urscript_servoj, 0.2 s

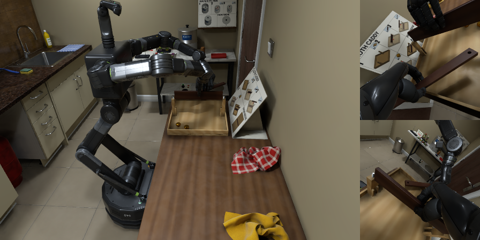R joints 106 11 -121 73 -27 46 114, 484 56 165, -4 4 -100, -13 99 4, 4, tips 16 35 124, 23 54 125, 5 54 125, -12 51 121, -26 50 109. L joints 91 56 -104 90 104 -40 -23, 528 246 112, 0 -1 -100, -65 76 -1, 18, tips 15 -33 123, 23 -66 125, 6 -66 125, -10 -43 56, -22 -42 51. Torso joints 328. Base. Camera 540 -1289 833, -11 84 -54, 99 11 -4
servoj([1.8425, 0.1980, -2.1159, 1.2742, -0.4720, 0.8063, 1.9866]) # right
rq_move(244) # right
set_thumb([0.016, 0.035, 0.124]) # right
set_index([0.023, 0.054, 0.125]) # right
set_middle([0.005, 0.054, 0.125]) # right
set_ring([-0.012, 0.051, 0.121]) # right
set_little([-0.026, 0.050, 0.109]) # right
servoj([1.5843, 0.9734, -1.8164, 1.5680, 1.8221, -0.7031, -0.4013]) # left
rq_move(207) # left
set_thumb([0.015, -0.033, 0.123]) # left
set_index([0.023, -0.066, 0.125]) # left
set_middle([0.006, -0.066, 0.125]) # left
set_ring([-0.010, -0.043, 0.056]) # left
set_little([-0.022, -0.042, 0.051]) # left
set_torso([0.328])
set_base([0.000, 0.000, 0.0000])

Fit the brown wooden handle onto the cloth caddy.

servoj([1.8303, 0.1946, -2.1181, 1.2690, -0.4746, 0.7995, 1.9800]) # right
rq_move(255) # right
set_thumb([0.017, 0.062, 0.111]) # right
set_index([0.019, 0.035, 0.116]) # right
set_middle([0.005, 0.051, 0.124]) # right
set_ring([-0.011, 0.047, 0.119]) # right
set_little([-0.025, 0.048, 0.107]) # right
rq_move(246) # left
set_thumb([0.018, -0.058, 0.113]) # left
set_index([0.021, -0.053, 0.121]) # left
set_middle([0.005, -0.053, 0.120]) # left
set_ring([-0.010, -0.044, 0.056]) # left
set_little([-0.021, -0.042, 0.051]) # left
